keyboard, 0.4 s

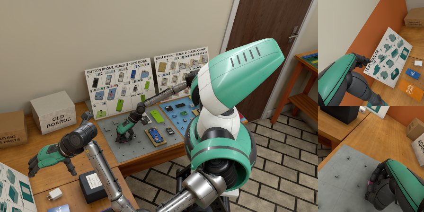R -57 1278 1170, 8 98 -16, -91 1 -41, 1, tips 17 35 106, 18 57 108, 6 44 66, -10 41 59, -22 41 54. L -243 806 601, 0 100 0, 100 0 -9, 96, tips 15 12 123, 21 -106 124, 4 -106 125, -13 -107 122, -28 -104 102. Base. Camera 2098, 7 64 76, 99 -11 0

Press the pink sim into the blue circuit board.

R> r9 x1 middle 0 0 1 ring 0 0 1
